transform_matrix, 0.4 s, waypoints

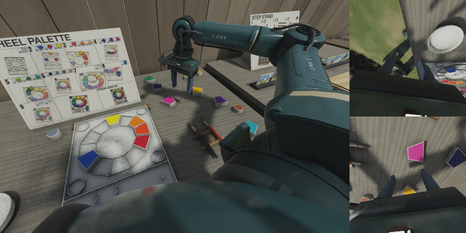R 438 -368 80, 0 0 -100, 98 21 0, 66. L 286 326 156, -32 -20 -93, 73 -68 -10, 58. Base. Head -39 46. Camera 92 -51 384, 54 -44 -72, -63 -78 0
right matrix: -0.206 0.978 0.000 0.438 0.978 0.206 0.004 -0.368 0.004 0.001 -1.000 0.080; gripper: 0.066
left matrix: 0.607 0.728 -0.319 0.286 0.707 -0.678 -0.202 0.326 -0.363 -0.103 -0.926 0.156; gripper: 0.058
base: 0.000 0.000 0.000
head: -0.681 0.799

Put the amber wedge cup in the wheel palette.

right matrix: -0.652 0.758 0.000 0.437 0.758 0.652 -0.001 -0.440 -0.001 -0.001 -1.000 0.067
left matrix: 0.607 0.728 -0.319 0.286 0.707 -0.678 -0.201 0.326 -0.363 -0.103 -0.926 0.156
head: -0.679 0.798
